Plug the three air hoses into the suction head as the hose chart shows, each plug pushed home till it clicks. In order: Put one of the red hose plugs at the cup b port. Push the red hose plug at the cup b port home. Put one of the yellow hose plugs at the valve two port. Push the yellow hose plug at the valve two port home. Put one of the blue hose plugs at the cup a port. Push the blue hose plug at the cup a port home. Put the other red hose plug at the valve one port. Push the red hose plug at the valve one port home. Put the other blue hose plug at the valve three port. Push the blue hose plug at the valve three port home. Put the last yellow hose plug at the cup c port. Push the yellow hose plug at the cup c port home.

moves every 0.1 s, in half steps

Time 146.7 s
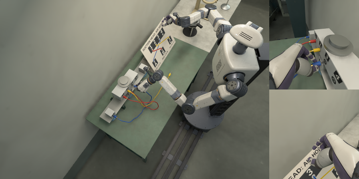C563 R539806556423564503505500600016t515525624i515569625m506544574r490540566l479539560e636801578 L479841425447578534553500584002t516466625i516442626m507455562r489457556l478458551e577835379

hold
L497500503
L496500505
L494500507
L492500508
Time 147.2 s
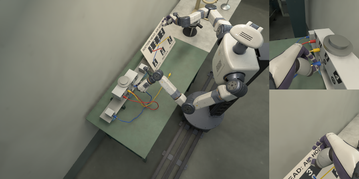C563 R539806556423564503505500600016t515525624i515569625m506544574r490540566l479539560e636801578 L479841425447578534553500585001t515465625i516442626m507455562r489457556l478458551e576834379

L491500510
L490500512
L491502510
L493502509
L496500507
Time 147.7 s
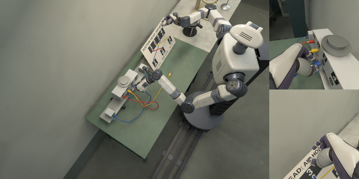C563 R539806556423564503505500600016t515525624i515569625m506544574r490540566l479539560e636801578 L478841426447578534553500585001t515465625i516442626m507455562r489457556l478458551e576833381

hold
hold
L498502506500500500500t504472488i506529486
L501500504t501490497i502510497
L501500504t500501500i500499500
L501502502t500503500i500497500
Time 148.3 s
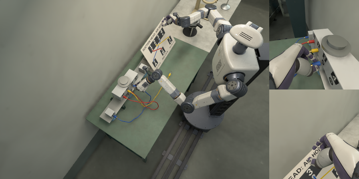C563 R539806556423564503505500600016t515525624i515569625m506544574r490540566l479539560e636801578 L478841426447578533553500585003t515466625i516440627m507455562r489457556l478458551e576834381

L507504496501502502500t500505500i499496499
L514506487504502507500t500509500i499493499m500501505r500502504l501502504e517514469
L519508483506502510500t500506500i499494499m500501504l500501503e520514460
L519508485504502507500t500503499i500497499m500501508r500502507l501502506e519512464
L513506491503502503500t500499500m500500505e510506478
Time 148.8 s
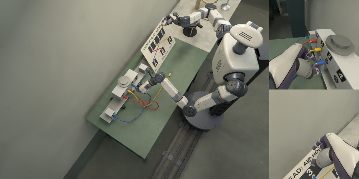C563 R539806556423564503505500600016t515525624i515569625m506544574r490540566l479539560e636801578 L481842423443574537554500584014t515474625i515432625m507456567r490459560l478460554e580836374

Li500502500l500500503
Lt500499500m500500502r500500502l500500502
Lm499500502r500500502l500500502
Lt500494500i500505500m499500504r500501503l501501502
L498500499t500495500
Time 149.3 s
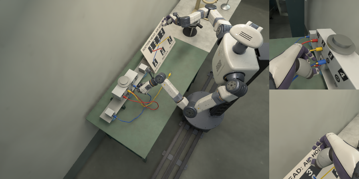C563 R539806556423564503505500600016t515525624i515569625m506544574r490540566l479539560e636801578 L482842423443573538555500584012t515472624i515434625m506456572r490459564l478460559e580837373

L498500501i500505500m500500502
Lt500495500i501505500
Li501505500
Lt500495500i501505500
Lt500495500i500505500
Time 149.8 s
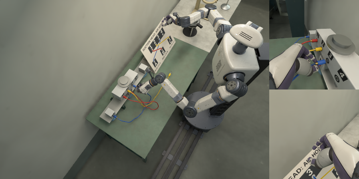C563 R539806556423564503505500600016t515525624i515569625m506544574r490540566l479539560e636801578 L482842423443573538555500584001t515465625i516441626m506456574r490460566l479461559e580836373

Lt500495498i500505498
Lt501489496i502511496m500500497r500500497l500499498
Lt502486494i503514494l501500497
L498498501t501487496i502513496m500500497
L495496505m500500497r500500497l501499498
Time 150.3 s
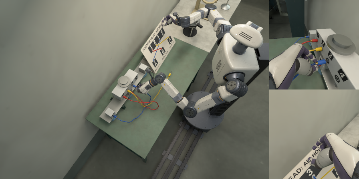C563 R539806556423564503505500600016t515525624i515569625m506544574r490540566l479539560e636801578 L481842423443573537555500584000t515463624i517443625m506456572r490460563l479461557e580836373

L491496510t501487496m500500497l501499498
L487498515t502484495i503516494m500500497r500500497l500500498
L484498518t502482494i503518493m500500497r500500497l500500498
L481498522t503480492i504521491m500500497l500500498
L478498525t504478491i504523490m500500497r500499497l500499498
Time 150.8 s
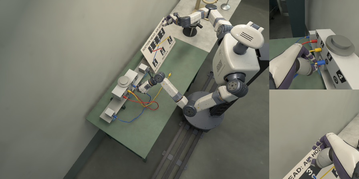C563 R539805555423564503505500600016t515525624i515569625m506544574r490540566l479539560e636801578 L480842424443574536554500584000t513462624i516443626m506456567r490460559l479460554e578835375

L475498528t505475489i505526488m500500497l500499498
L478498525t505475489m500500497r500499498l500499498
L486496521r500499498
L486498519m500499498r500499499l500499499
L493500510
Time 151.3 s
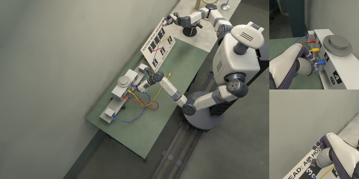C563 R539805555423564503505500600016t515525624i515569625m506544574r490540566l479539560e636801578 L478842425443574536553500585000t513461624i516443626m506456563r490459556l478459551e577834377

L499500502r500498499
L502500499
L505500497
L505500497
hold
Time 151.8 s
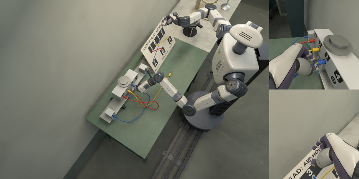C563 R539806556423564503505500600016t515525624i515569625m506544574r490540566l479539560e636801578 L479842425443573538555500584000t515461624i516443626m506455563r490457556l478458551e578836375

hold
Lt503478491i504523490m500500501r500500501
L502498499t501492496i501510495m500499503r500500503l500500502
Lt500507500i499494499m500503507r500502507l501503505
Lt500513500i499489499m500502510r500503508l501503507
Lt500514500i499487500r500502506l501502506
Lt500509501i499491501r500501504
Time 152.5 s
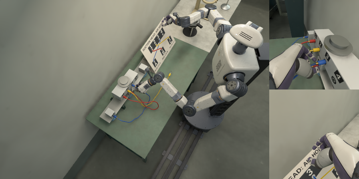C563 R539806556423564503505500600016t515525624i515569625m506544574r490540566l479539560e636801578 L479842425443573538555500584011t515472624i515434625m506457573r490460564l479461558e578836375

Lt500503500i500497500
L510490494m500500501l500500501
L523472486t500499500i500501500
L540458482500506500500e507502467
L556450485500512500500e512502458
